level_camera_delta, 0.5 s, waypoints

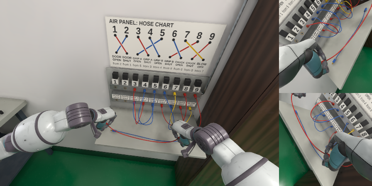R 232 602 374, 14 98 12, -37 -6 93, 0, tips 24 45 133, 27 72 136, 9 55 79. L -155 602 449, -10 98 16, -58 7 -81, 0, tips 25 -45 133, 27 -72 136, 9 -55 79. Base. Camera 708, 3 63 78, 100 -4 0

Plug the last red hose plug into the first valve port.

R393483514494460492500t501508496i501491495m500500499 L464472523500539498500t501492496i501509495m500500500 B500500500
